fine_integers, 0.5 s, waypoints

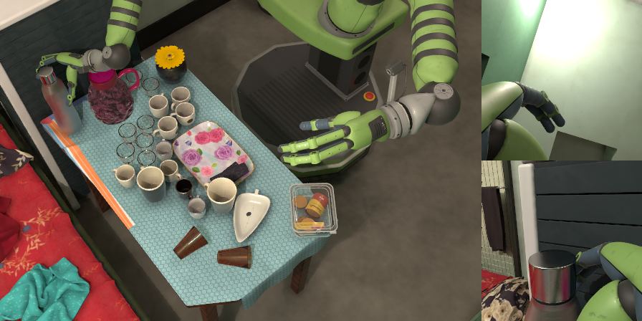R 896 -199 814, 61 -14 -78, 16 -94 29, 107, tips 15 -20 143, 23 102 144, 6 102 144. L 709 621 1305, 63 -65 -42, -76 -40 -51, 112, tips 15 23 143, 23 -105 144, 6 -105 144. Camera 1122 996 2116, -32 -42 -85, -78 63 -2
89647,-19892,81350,27391,3559,9125,10653,1510,-1982,14281,2269,10167,14425,593,10176,14381,70855,62093,130459,19585,-16524,16232,11207,1493,2252,14283,2308,-10453,14402,578,-10458,14356

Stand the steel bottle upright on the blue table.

85365,-19555,92436,27392,3557,9126,10709,1488,-2017,14291,2262,10161,14429,590,10169,14387,70853,62096,130463,19586,-16527,16230,11203,1478,2261,14301,2292,-10486,14377,612,-10499,14374
